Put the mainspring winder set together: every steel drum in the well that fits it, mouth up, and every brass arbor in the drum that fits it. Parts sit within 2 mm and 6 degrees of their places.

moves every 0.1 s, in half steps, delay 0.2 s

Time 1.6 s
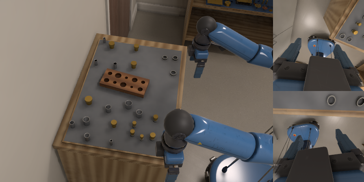C552 R574743475500600500495500600094e649705453 L533719350500600500495500600094e610684345

hold
B501499499
B505496497
B511493493
B516489490
B520486487
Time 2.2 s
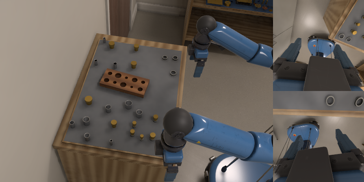C552 R574742477500600500496500600094e648705454 L532719351500600500495499600094e609684346

B524483485
B527481483
B529479481
B531477479
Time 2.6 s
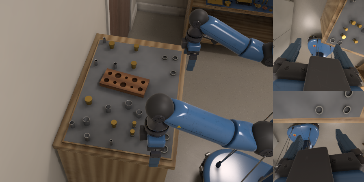C552 R567742488500600500500500600094e641705461 L520719364500600500499500600094e598684354

B533476478
B533477479
B532477479
B531477480
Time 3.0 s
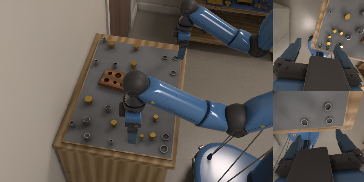C552 R558743507500600500507500600094e629705476 L502719387500600500507500600094e577684373

R502498499 B530479481
B527482483
B522484485
B518487488
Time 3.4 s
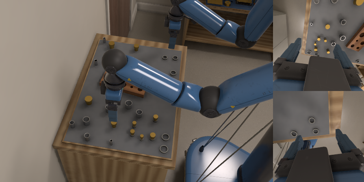C552 R551743523500600500513500599094e620705488 L488719407500600500513500599094e563684389

B514490491
B510493494
B505497497
hold
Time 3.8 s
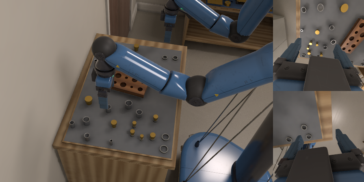C552 R548743531500600500516500599094e617705494 L482719417500600500515500599094e557684395

hold
hold
hold
hold
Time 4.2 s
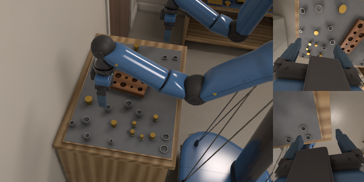C552 R548742531500600500516500599094e616705495 L482719417500600500516500599094e555684397

hold
hold
hold
hold
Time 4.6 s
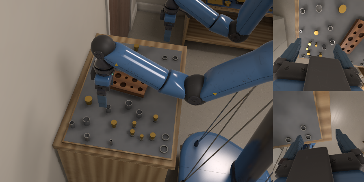C552 R548743532500600500516500599094e616705495 L482719418500600500516500599094e555684397

R505478502502506508460 L506502479503508505460
R507454505505510515460 L509506460503516512460
R510436506506514522460 L511510446505520515460
R511426508506518526460 L514510437506524517500
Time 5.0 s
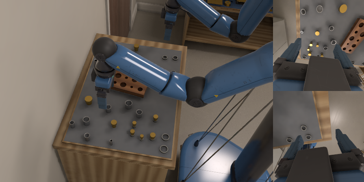C552 R549739532496600501519500598094e617705494 L482720414497600501520499598094e557685396

R513422509506520526467 L514510433504526518460
R512424507508518525500 L513510436504526518460
R511436508506516522500 L509510446505522515462
R505452506504512518500 L508508458503516512500
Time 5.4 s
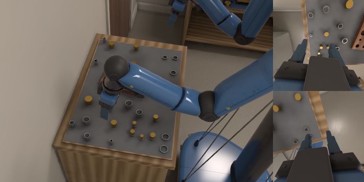C552 R551721534475596509533499594040e623706491 L485722399483598508540499592049e569694386

R503474505 L505504478501508506500
R501492502501502502500
hold
R500502500
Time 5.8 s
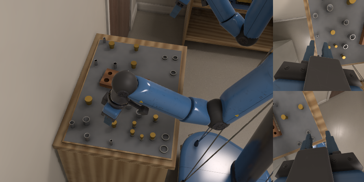C552 R552714535468594513539500592040e624706491 L486723393479597512547500588025e573697383

R500502500 L500502500
R500508500e500508500 L502508499e500508500
R502520499e500522500 L502520499e500522500
R502534499e500536500 L500534500e500536500
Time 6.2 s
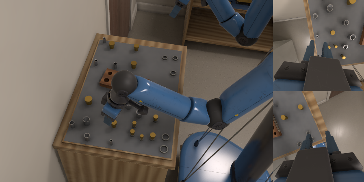C552 R552715535468594513539500592040e625706491 L486724393479597511547500588025e573697383

R500544500e502542499 L498544501e502542499
R498554501e507542496 L498554501e504544500
R498548501e505540497 L500548500e504542500
R500540500e502540499 L502540499e502540499
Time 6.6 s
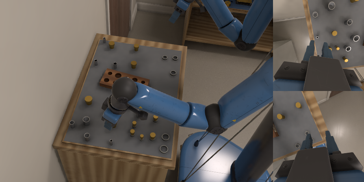C552 R552723535469594513539500592040e625712490 L486732393479597511547500588025e573703383

R502536499e500540500 L502536499e500540500
R502538499e500540500 L502538499e502542499
R500536500e498540501 L500538500e500540500
R500538500e500540500 L500538500e500540500
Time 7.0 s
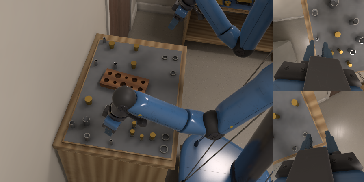C552 R552733535468594513539500592040e626721490 L486742393479597511547500588025e573713383

R500540500e500540500 L500538500e500540500
R500536500e498540501 L500536500e500540500
R501526502e494540505 L500526500e496538500
R501512502e494524505 L500512500e496524500
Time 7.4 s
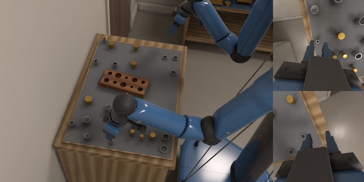C552 R552743535469594513539500592040e625732490 L486752393479597511547500588025e573724383

R500502500
hold
hold
hold
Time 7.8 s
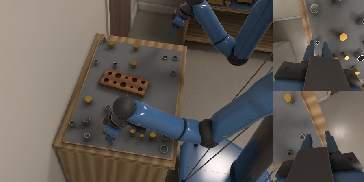C552 R552744535468594513539500592040e624736491 L486753393479597511547500588025e572727383

L500526500
L497548499500502500500
L499544498
L500528500
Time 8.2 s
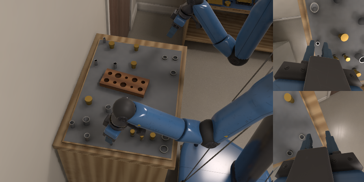C552 R552744535468594513539500592040e624736491 L486757393479597511547500588025e573727383

L502514499
hold
hold
L500498500501500502482
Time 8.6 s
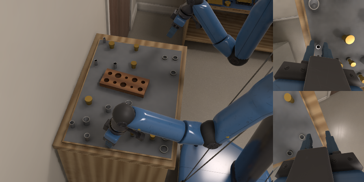C552 R552744535468594513539500592040e624736491 L486762393479597511547500588025e575728383

hold
L500500500
hold
hold
hold
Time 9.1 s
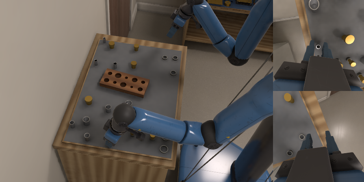C552 R552744535468594513539500592040e625736491 L486762393478597512547500588025e575728383

hold
hold
L500496500
L501478502
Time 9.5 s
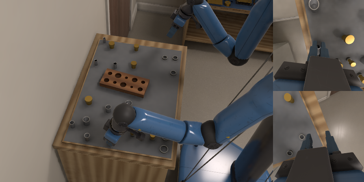C552 R552744535468594513539500592040e625736491 L486762393478597512547500588011e575728383

L504458507
L507446528
L512444552501498502500
L519458575502498504500
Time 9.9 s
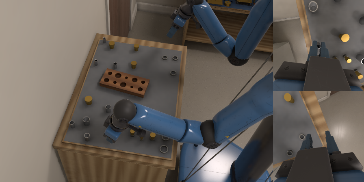C552 R552744535468594513539500592040e625736491 L486756394478597512547500588011e574727383

L526478590502498504500
L527492596502498504500
L527498596502498504500
L527500596502498504500
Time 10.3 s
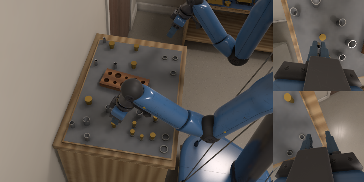C552 R552744535469594513539500592040e625736491 L491749412475596512546501589011e575727388

L527500596504498505500
L525500597504498505500
L527500596503498505500
L527498596503498505500
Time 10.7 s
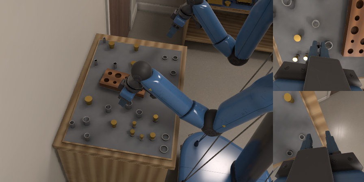C552 R552744535469594513539500592040e625736491 L497749433472595513544501590011e579728395

L525502592504498503500
L522508581504498503500
L517514567502498504500
L512522543502498504500
